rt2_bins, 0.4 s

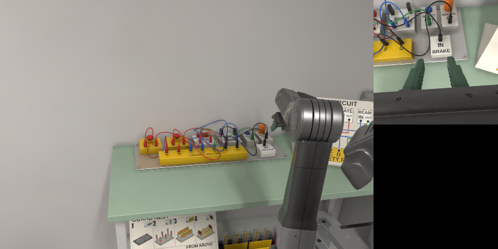R 582 -185 1035, 70 -1 -71, 0 -100 0, 37. Base. Camera -498 411 1575, 89 -17 -41, -18 -98 2

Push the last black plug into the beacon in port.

0 94 192 129 129 127 128 17 128 128 128
